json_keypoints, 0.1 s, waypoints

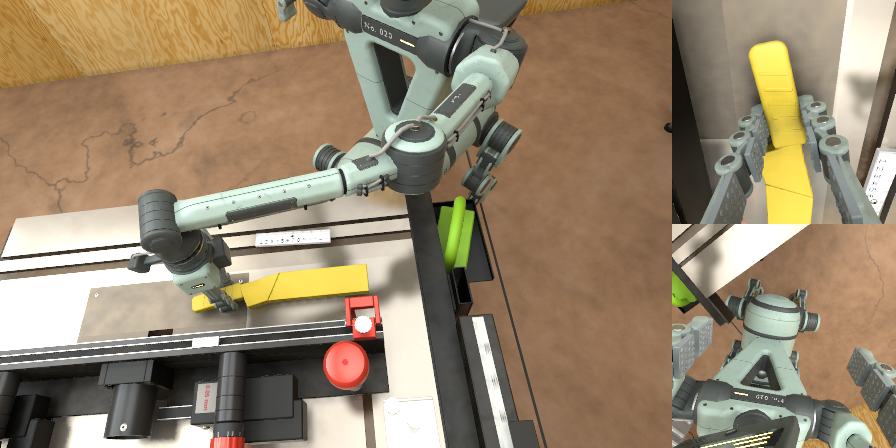R 407 -5 380, 0 0 -100, 0 -100 0, 116. L 709 112 60, 0 -1 -100, -53 -85 0, 29. Camera 728 490 723, -31 -42 -86, -66 74 -12
{"right": {"points": [407.0, -4.7, 499.9, 407.0, 63.4, 379.9, 407.0, -72.6, 379.8]}, "left": {"points": [708.2, 113.2, 179.9, 695.7, 91.9, 60.0, 721.6, 132.9, 59.8]}}

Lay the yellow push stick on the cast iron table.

{"right": {"points": [407.2, -4.6, 499.9, 407.1, 63.5, 379.9, 407.2, -72.5, 379.8]}, "left": {"points": [707.4, 113.6, 179.0, 689.4, 82.1, 59.1, 727.8, 142.7, 58.9]}}
